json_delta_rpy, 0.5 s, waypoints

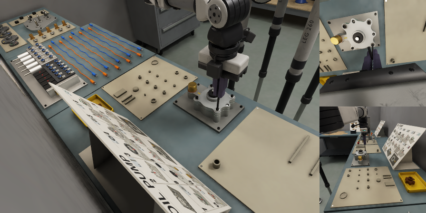R 601 208 126, 1 1 -100, -28 96 1, 4. Base. Camera 923 521 527, -28 -65 -71, -85 51 -13

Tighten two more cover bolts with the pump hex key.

{"arm": {"position": {"x": 0.1, "y": 0.0, "z": -3.3}, "rotation": {"roll": 0.0, "pitch": 0.0, "yaw": -9.3}, "grip": 0.00}}
